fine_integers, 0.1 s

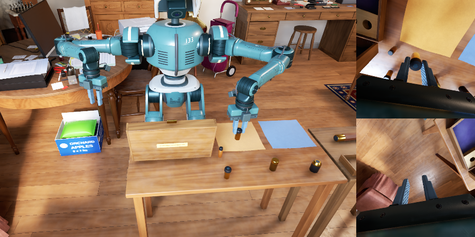R 309 -366 948, 8 -3 -100, 40 92 0, 30. L 467 246 885, 0 0 -100, -11 99 0, 26. Base. Camera 1253 -58 1529, -81 5 -59, 6 100 0
30860,-36642,94758,6281,29930,-267,3020,46749,24581,88488,1752,-31343,6,2594,0,0,0

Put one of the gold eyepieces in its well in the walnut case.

30420,-37766,95059,6542,29876,-279,3020,45832,19224,88588,1341,-31363,5,1611,-13,-12,2
